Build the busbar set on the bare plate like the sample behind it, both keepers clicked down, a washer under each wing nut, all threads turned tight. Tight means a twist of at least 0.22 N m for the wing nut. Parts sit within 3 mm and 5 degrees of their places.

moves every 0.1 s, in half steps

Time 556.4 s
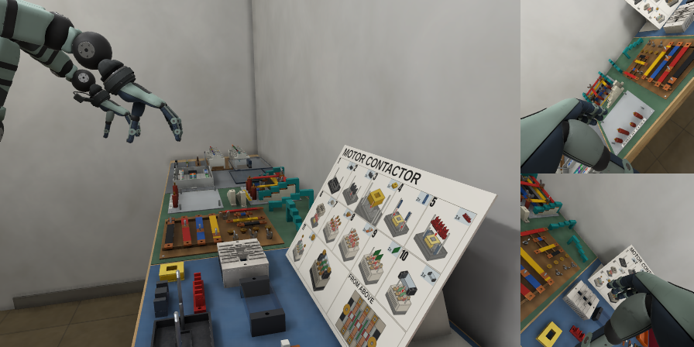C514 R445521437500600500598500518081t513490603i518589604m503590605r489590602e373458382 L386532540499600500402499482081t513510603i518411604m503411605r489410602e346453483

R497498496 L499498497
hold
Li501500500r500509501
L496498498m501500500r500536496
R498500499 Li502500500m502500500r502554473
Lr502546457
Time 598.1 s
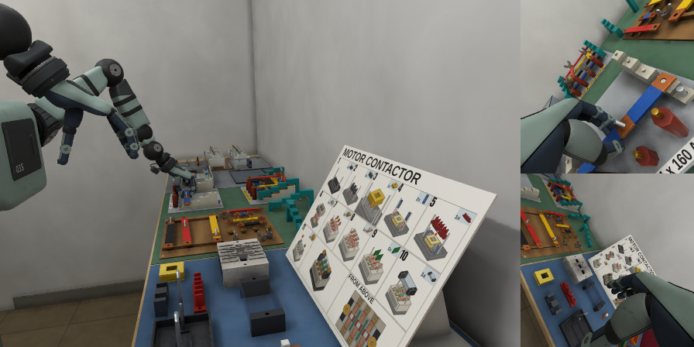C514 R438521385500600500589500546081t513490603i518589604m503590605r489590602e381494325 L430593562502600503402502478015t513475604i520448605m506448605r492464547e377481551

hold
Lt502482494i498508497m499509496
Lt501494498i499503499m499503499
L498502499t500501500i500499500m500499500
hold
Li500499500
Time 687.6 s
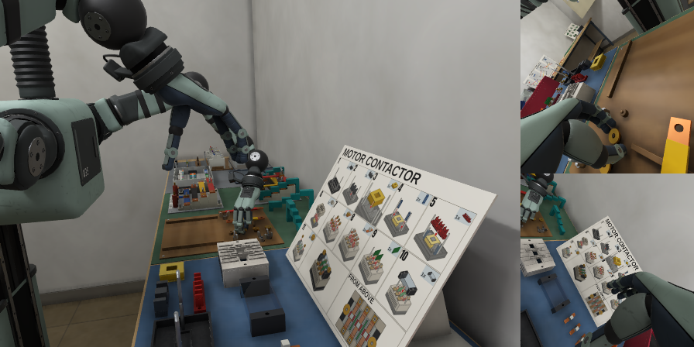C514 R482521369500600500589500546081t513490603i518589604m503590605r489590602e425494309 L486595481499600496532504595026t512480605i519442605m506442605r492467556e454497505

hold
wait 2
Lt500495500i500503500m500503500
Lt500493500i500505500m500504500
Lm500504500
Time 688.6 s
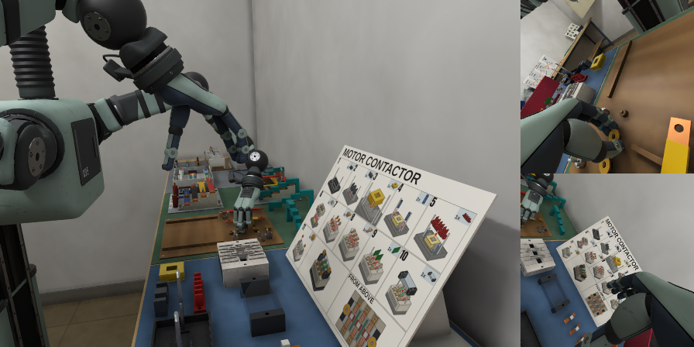C514 R482521369500600500589500546081t513490603i518589604m503590605r489590602e425494309 L486595481499600496532504595015t512475605i520449606m505446605r492467556e454497505

Lt501489496i500503498m500504498r500499498
Lt502484495i499505498m500507497r500500497
Lt501488497i499505499m500506498
Li499505499m499506498r500500498
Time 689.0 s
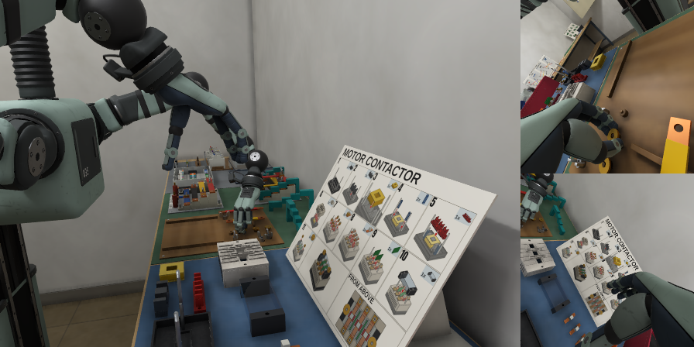C514 R482521369500600500589500546081t513490603i518589604m503590605r489590602e425494309 L486595481499600496532504595012t513472604i520448605m506446605r492466553e454497505

Lr500500498
Lr500500498
hold
Lr500500498
L497486501500498500500
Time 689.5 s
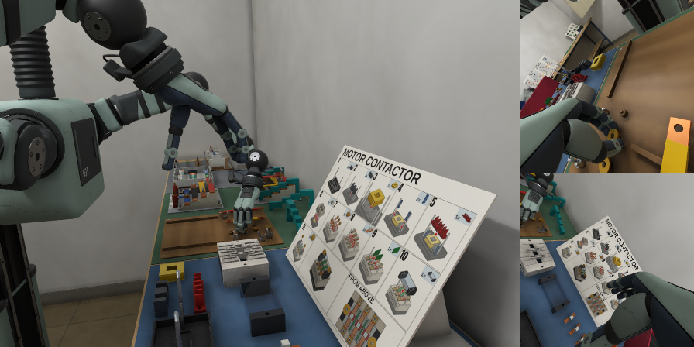C514 R482521369500600500589500546081t513490603i518589604m503590605r489590602e425494309 L486595481499600496532504595012t513472604i520448605m505446605r492466551e454497505

L496462503500496500500
L489442519500494500500r500500498
L474432545500490500500
L460438570500486500500
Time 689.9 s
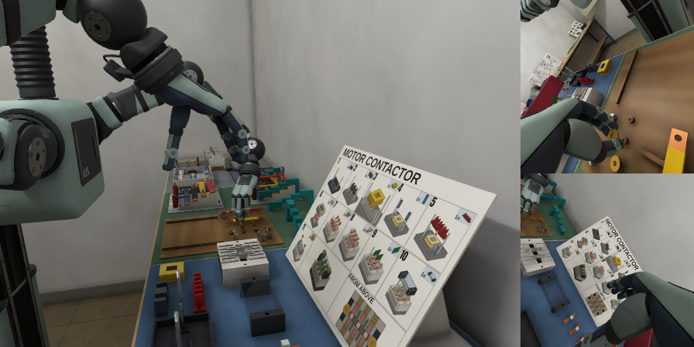C514 R482522369500600500589500546081t513490603i518589604m503590605r489590602e425494309 L484585485499600497527504596012t513472604i520448605m505446605r492466549e449488507

L450454587499486502500t500490497r499499499
L447474597499486502500
L447486599500486500500t500489497m500507498
L446492600500486500500r500499499
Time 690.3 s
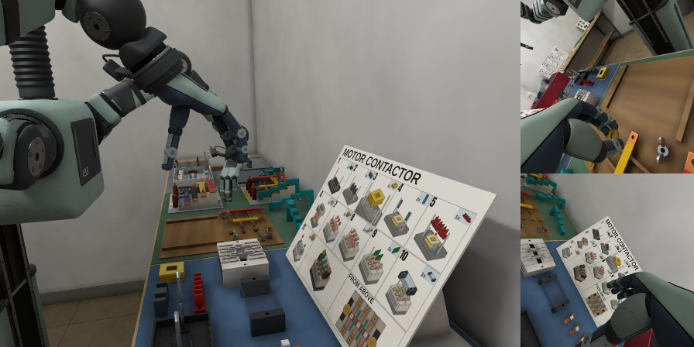C514 R482521369500600500589500546081t513490603i518589604m503590605r489590602e425494309 L474578505499600496516504599012t513472604i520448605m505446605r491465548e440480516

L445494598500486500500i499505498
L445496598500486500500r500499499
L444496600500486500500
L444496600500488500500
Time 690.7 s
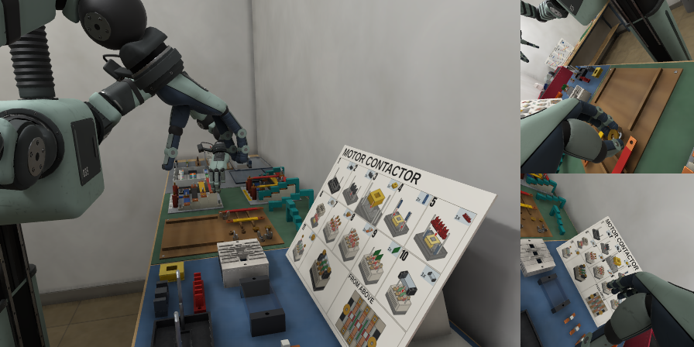C514 R482521369500600500589500546081t513490603i518589604m503590605r489590602e425494309 L463577526500600495506505600012t512472605i520449605m505447605r491464547e431481527

L446496600502488501500
L447496599502486501500
L446496596500486500500
L444496595500486500500
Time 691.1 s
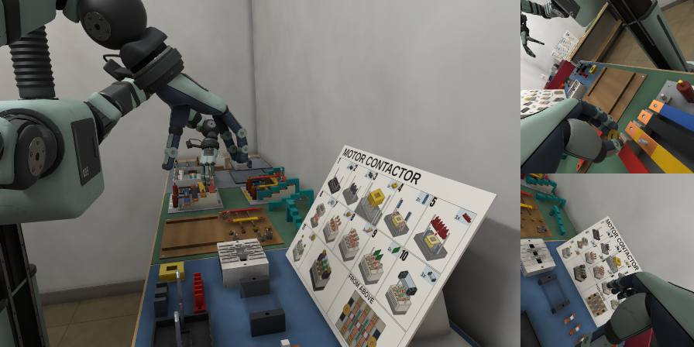C514 R482521369500600500589500546081t513490603i518589604m503590605r489590602e425494309 L452576547501600495496505600012t512472605i520449605m505447605r491464547e419485539

L446496596500486500500
L446496594502486501500
L446498594502486501500
L451506585501488503500t500487496m500507497
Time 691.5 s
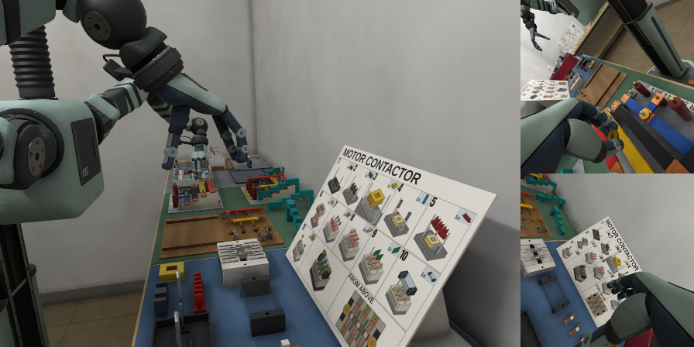C514 R482521369500600500589500546081t513490603i518589604m503590605r489590602e425494309 L442576565501600496487505599012t512472605i520449605m505447605r491464547e405494549

L460516570500488500500t500486495i499506498m500508496
L472522551500492500500t501485495
L482528529502496501500
L492522512502498501500
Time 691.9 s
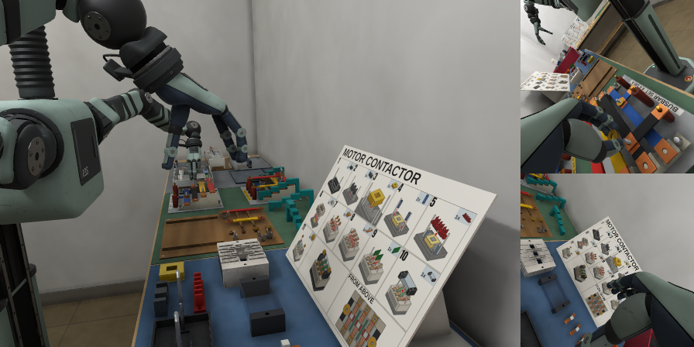C514 R482521369500600500589500546081t513490603i518589604m503590605r489590602e425494309 L434581580501600495480505598012t512472604i520449605m505447605r491464547e398506553

L497510501
hold
hold
hold
hold
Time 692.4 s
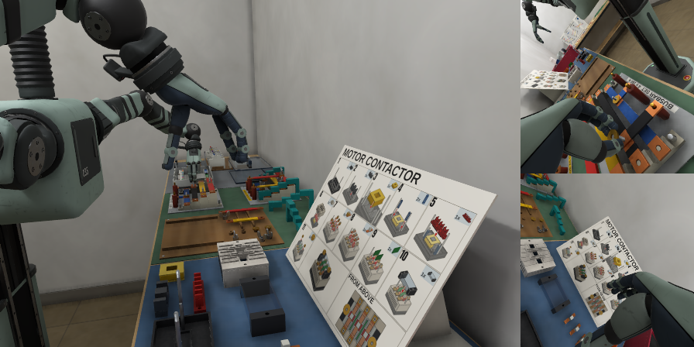C514 R482521369500600500589500546081t513490603i518589604m503590605r489590602e425494309 L434582580501600495479505598012t512472604i520449605m505447605r491464547e398507553

hold
L501498494
hold
hold
hold
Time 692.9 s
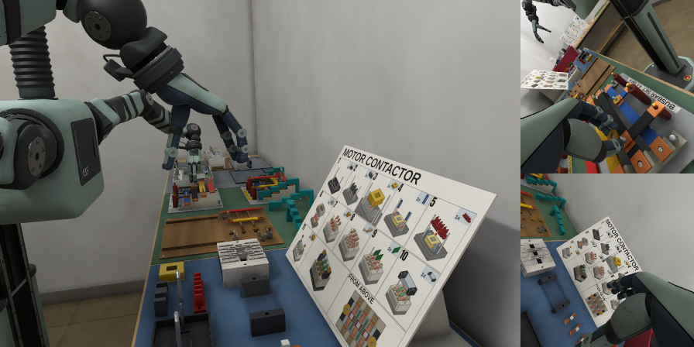C514 R482521369500600500589500546081t513490603i518589604m503590605r489590602e425494309 L435582579501600495479505598012t512472604i520449605m505447605r491464547e399507553

L496504498503500495500
L495508497502498492500
L495506497501500494500
hold
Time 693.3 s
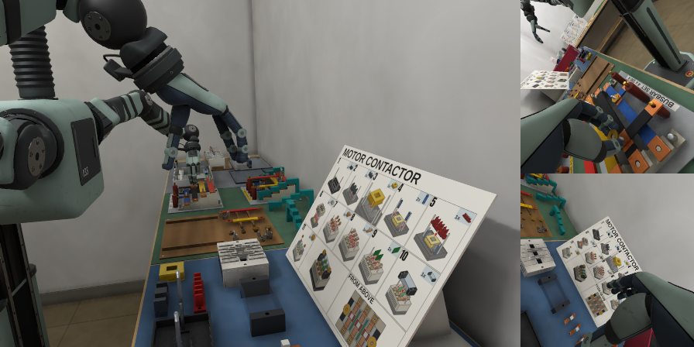C514 R482521369500600500589500546081t513490603i518589604m503590605r489590602e425494309 L434583579505600496479505598012t512472604i520449605m505447605r491464547e398507553

hold
hold
L496498498504500502500
L496498498506500501500
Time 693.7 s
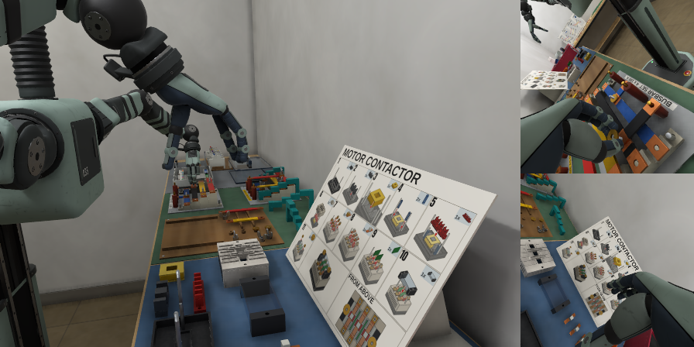C514 R482521369500600500589500546081t513490603i518589604m503590605r489590602e425494309 L434584580504600498479503598012t512472604i520449605m505447605r491464547e398506553

hold
hold
hold
hold
L498498499497500501500
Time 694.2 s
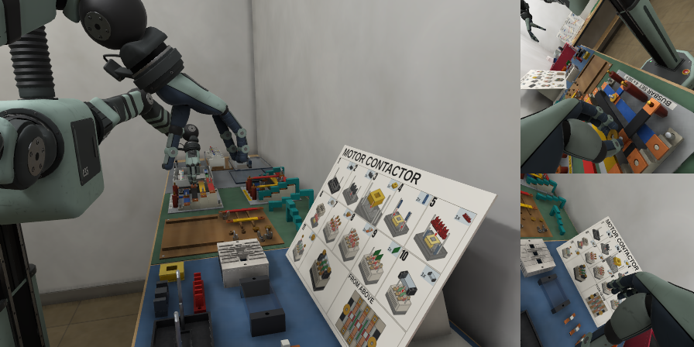C514 R482521369500600500589500546081t513490603i518589604m503590605r489590602e425494309 L434584580504600499479502598012t512472604i520449605m505447605r491464547e399505553

hold
L498500499497500501500
hold
L499502497
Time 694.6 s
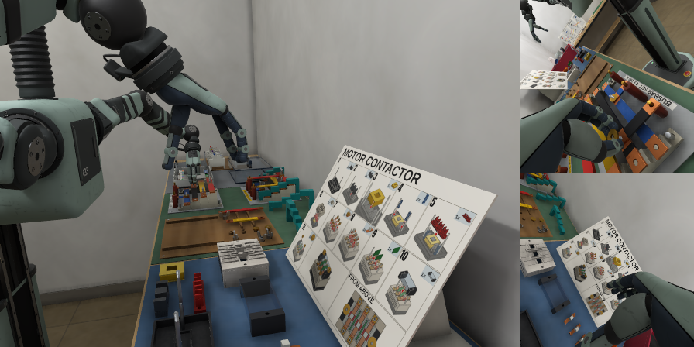C514 R482521369500600500589500546081t513490603i518589604m503590605r489590602e425494309 L434584580503600497479504598012t512472604i520449605m505447605r491464547e398507553

hold
hold
L496500498
hold
L498500499
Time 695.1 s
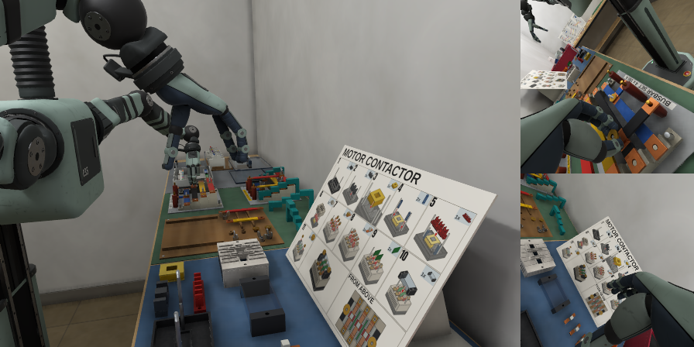C514 R482521369500600500589500546081t513490603i518589604m503590605r489590602e425494309 L434584580503600497479504598012t512472604i520449605m505447605r491464547e398507553

L499504497
L499508497
L499508497
L498508499
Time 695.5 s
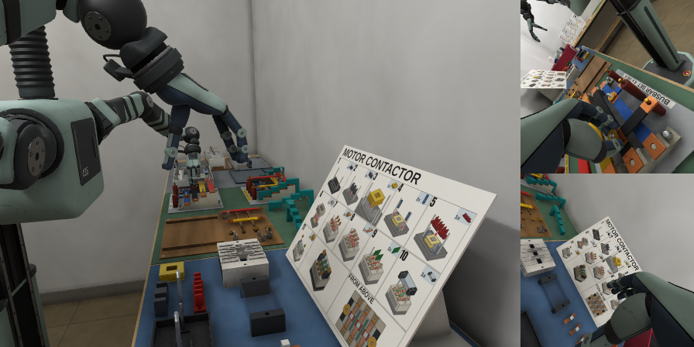C514 R482521369500600500589500546081t513490603i518589604m503590605r489590602e425494309 L434586580503600497479504598012t512472604i520449605m505447605r491464547e399508554

L496510498
L498510499
L498496499
hold
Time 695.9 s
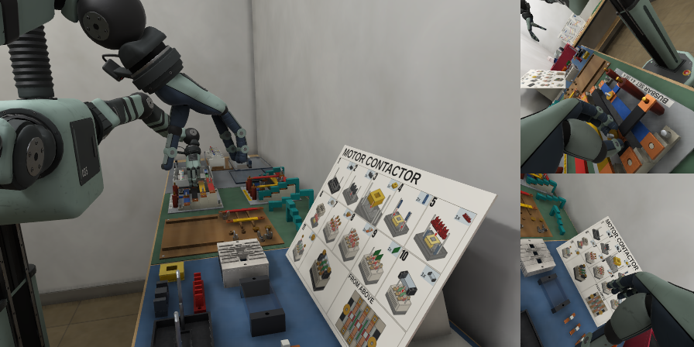C514 R482521369500600500589500546081t513490603i518589604m503590605r489590602e425494309 L434587580503600497479503598012t512472604i520449605m505447605r491464547e399509554

hold
hold
hold
hold
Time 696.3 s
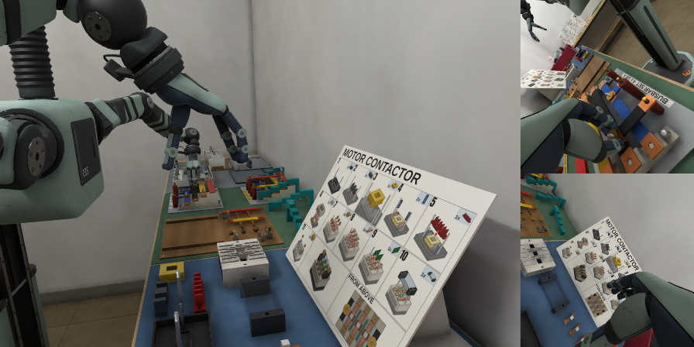C514 R482521369500600500589500546081t513490603i518589604m503590605r489590602e425494309 L434587580503600497479504598012t512472604i520449605m505447605r491464547e399509554

Lt500490497i499504499m500506498
Lt500498500i500501500m500501500
Lt500501500i500499500m500499500
hold
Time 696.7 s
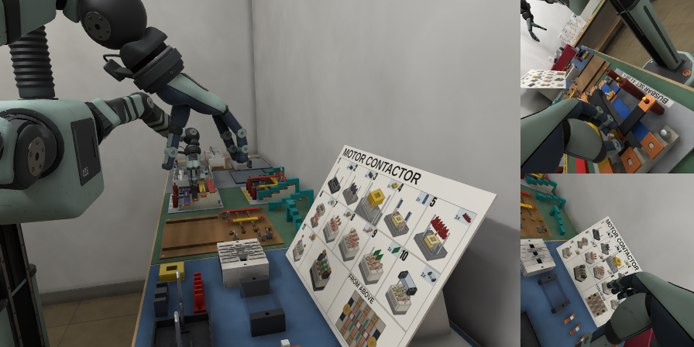C514 R482521369500600500589500546081t513490603i518589604m503590605r489590602e425494309 L434587580503600497479504598014t512473605i520448605m505446605r491464547e399509554

Lt500501500i500499500m500499500
Li500499500m500499500
Lt500503500i500496500m500496500
L499498497
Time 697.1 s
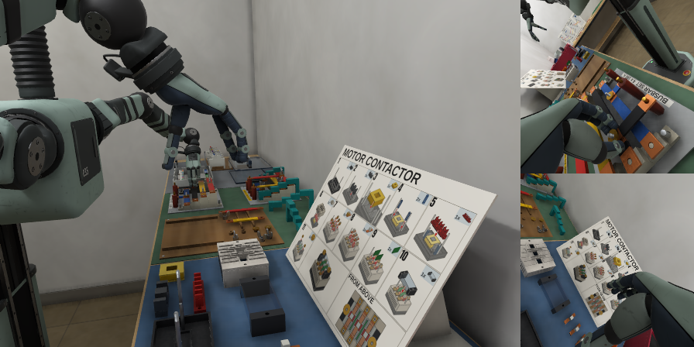C514 R482521369500600500589500546081t513490603i518589604m503590605r489590602e425494309 L434587580503600497479504598017t512475605i520447605m505444605r491464547e399509554

Lt500504500m500498500r500501502
Lr500501504
L499492497m500501500r500502506
L501472494r500502505
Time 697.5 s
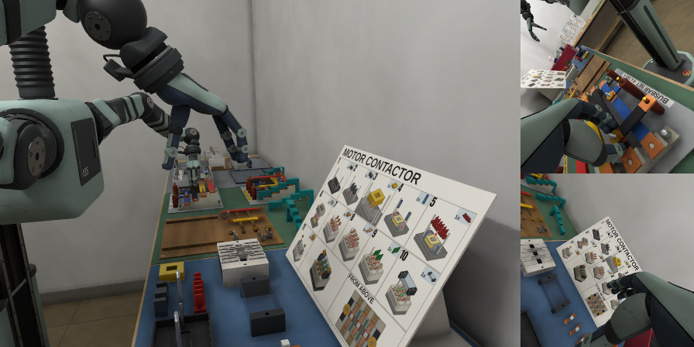C514 R482521369500600500589500546081t513490603i518589604m503590605r489590602e425494309 L434586580503600497479504598023t512478605i520444605m505442605r491466550e399508554

L508454484r500501505
L525448457
L543456432i500499500
L553472417
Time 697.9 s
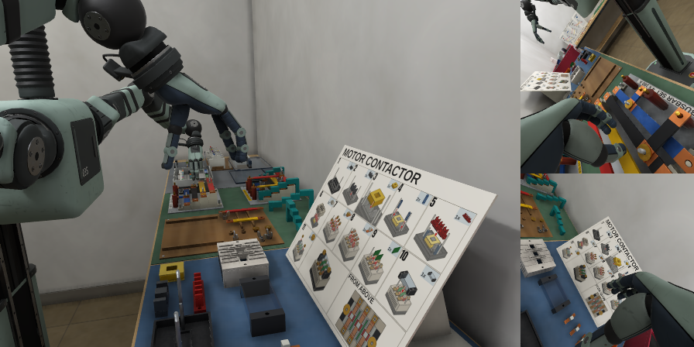C514 R482521369500600500589500546081t513490603i518589604m503590605r489590602e425494309 L439577572504600497479503598023t512479605i520444605m505443605r491467555e402497550

L557488412
L559498408497502501500
L559502408
L558502410
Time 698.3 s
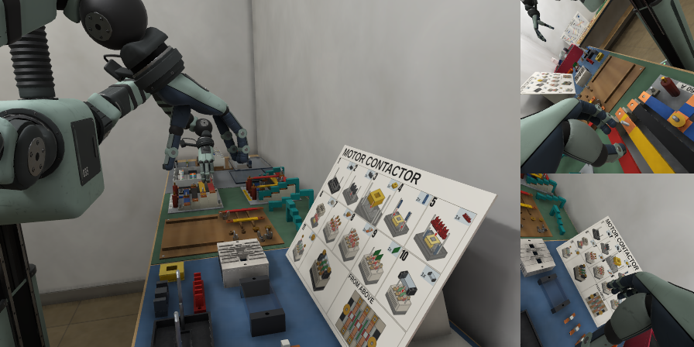C514 R482521369500600500589500546081t513490603i518589604m503590605r489590602e425494309 L452576553502600497480504598023t512479605i520443605m505443605r491467555e416487542

L557502412e546474460
L558502410
L560500411
L560502411
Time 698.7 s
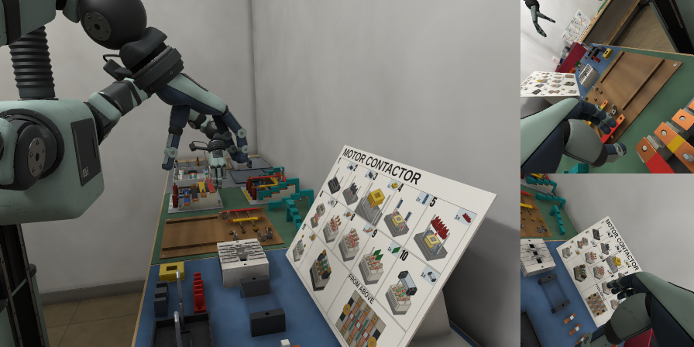C514 R482521369500600500589500546081t513490603i518589604m503590605r489590602e425494309 L465577534502600497480503598023t512479605i520443605m505443605r491467555e426482532

L558502410497500501500
L558504410
L557506412
L556512416500502500500
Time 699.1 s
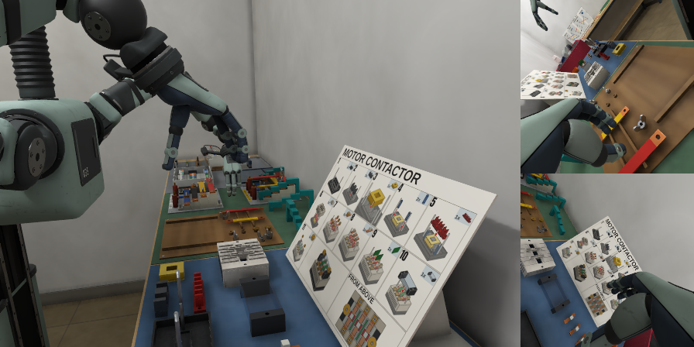C514 R482521369500600500589500546081t513490603i518589604m503590605r489590602e425494309 L477578515501600496480504598023t512479605i520443605m505443605r491467555e434481524

L550518422
L541530437
L530538455498500499500
L516536475
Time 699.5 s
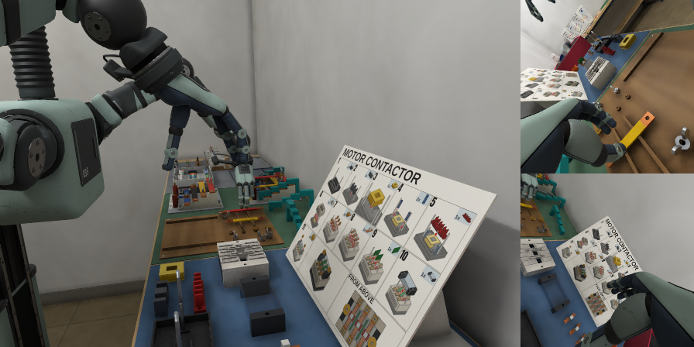C514 R482522369500600500589500546081t513490603i518589604m503590605r489590602e425494309 L486585501500600496481504598023t512479605i520443605m505443605r491467555e442486518

L504530491
L498516499
hold
hold
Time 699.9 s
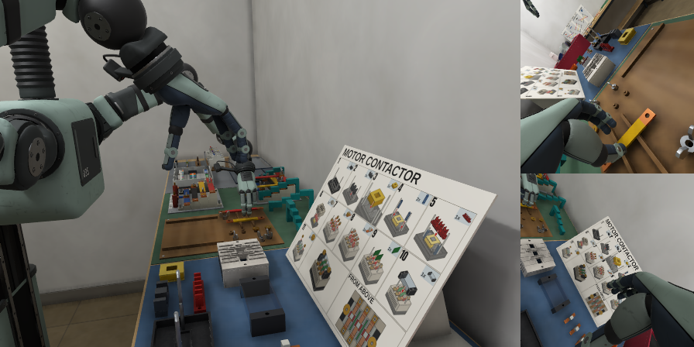C514 R482521369500600500589500546081t513490603i518589604m503590605r489590602e425494309 L487589500501600496481504598023t512479605i520443605m505443605r491467555e444489518

hold
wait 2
L496500503
hold
hold
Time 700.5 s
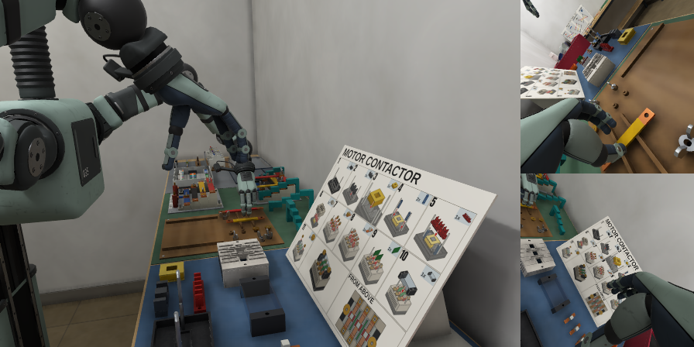C514 R482521369500600500589500546081t513490603i518589604m503590605r489590602e425494309 L487589500501600496481504598023t512479605i520443605m505443605r491467555e444489518

L496514503
L496526503
L499528502
L499522502
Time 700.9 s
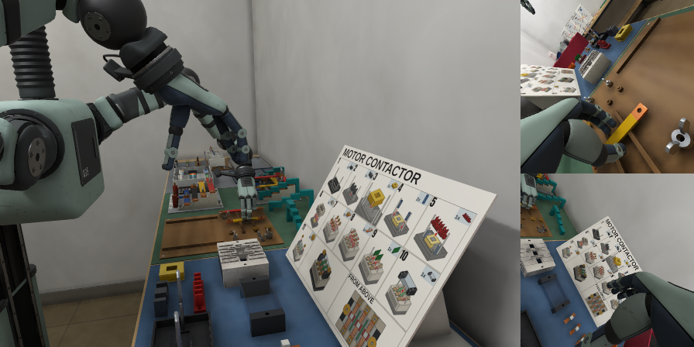C514 R482521369500600500589500546081t513490603i518589604m503590605r489590602e425494309 L487594500501600496481504598023t512479605i520443605m505443605r491467555e445493518

L497512501
hold
hold
hold
Lt501497499i500501500m500502500
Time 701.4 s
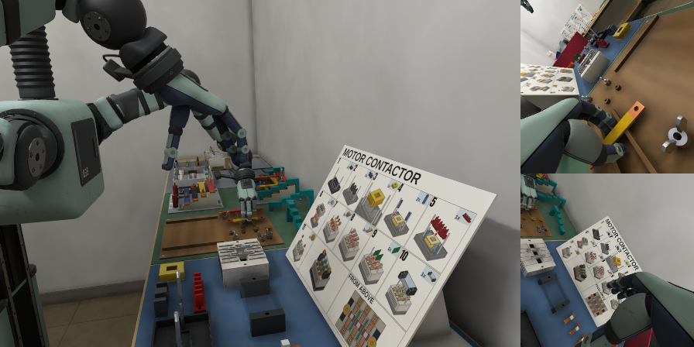C514 R482521369500600500589500546081t513490603i518589604m503590605r489590602e425494309 L487595501501600496481504598023t512479605i520443605m505443605r491467555e446494519

Lt501493499i500504500m500505500
Lt501494500
Lt500496500i500504500m500505500
Lt500497500i500504500m500505500
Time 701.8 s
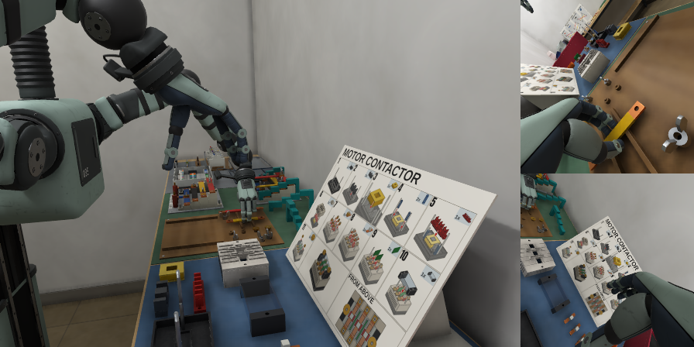C514 R482521369500600500589500546081t513490603i518589604m503590605r489590602e425494309 L487595501501600496481504598015t513473605i520446605m505447606r491467555e446494519

Lt500501500i500504500m500500499
Lt500498499i500499500m500501499
Lt500492498i500501499m500503498
Lt501486496i499503499m500506498r500500498
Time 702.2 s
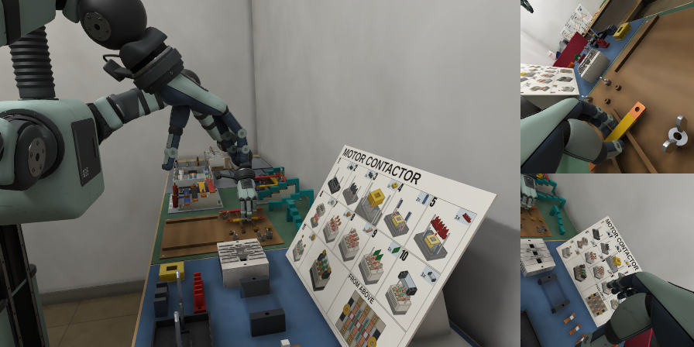C514 R482521369500600500589500546081t513490603i518589604m503590605r489590602e425494309 L487595501501600496481504598014t513474604i520447605m505448605r491467555e446494519

Lt501485495i499506498m500508497
L497496501i499507498r500500497
L494476504m499508497
L486454511r500500498
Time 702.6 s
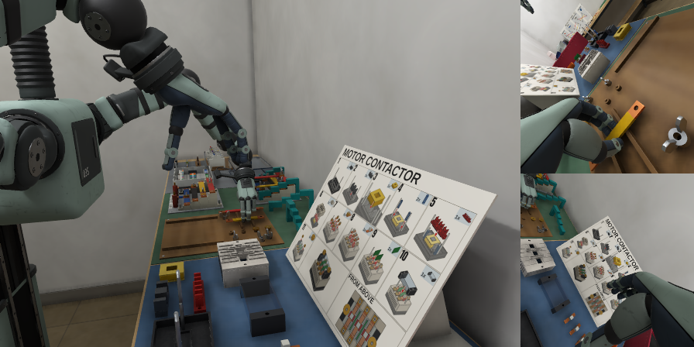C514 R482522369500600500589500546081t513490603i518589604m503590605r489590602e425494309 L487593501501600496481504598011t513472604i520447605m506448605r491466552e445492519

L463446531r500500498
L438450552
L422462567r500500498
L417474573
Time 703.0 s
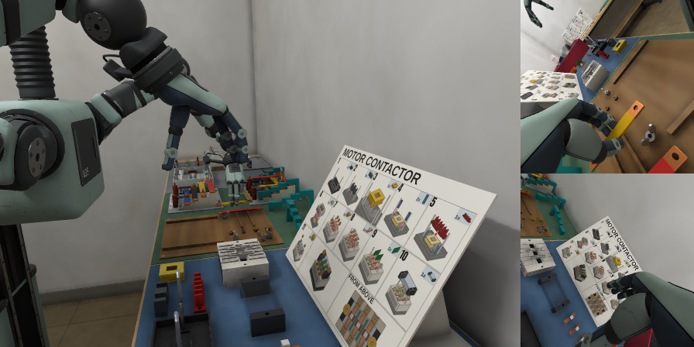C514 R482522369500600500589500546081t513490603i518589604m503590605r489590602e425494309 L478584509501600496481504598011t513472604i520447605m505448605r491466551e437483522

L417482576r500499498
L416484575499498502500
L417482573
L417482573r500499499
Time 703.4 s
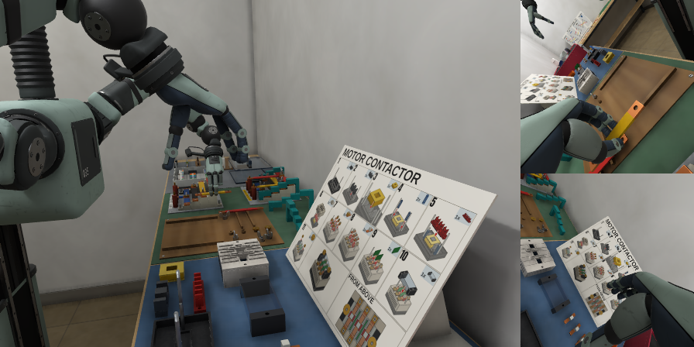C514 R482521369500600500589500546081t513490603i518589604m503590605r489590602e425494309 L459579526501600495480505598011t513472604i520447605m505448605r491466548e427479529

L415482572
L419484568
L429490561
L443498550t501488496r500499499
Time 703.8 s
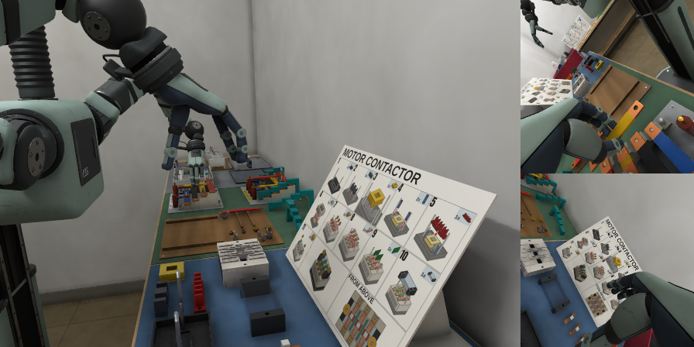C514 R482521369500600500589500546081t513490603i518589604m503590605r489590602e425494309 L442576541501600495480505598011t513472604i520447605m505448605r491465548e418478535

L459510536
L474518521
L487512509
hold
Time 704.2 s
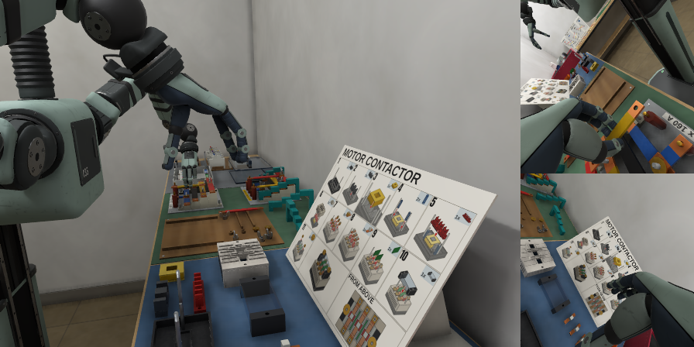C514 R482521369500600500589500546081t513490603i518589604m503590605r489590602e425494309 L436579547501600495480505598011t513472604i520448605m505448605r491464547e416481538

hold
hold
hold
hold
L500500496
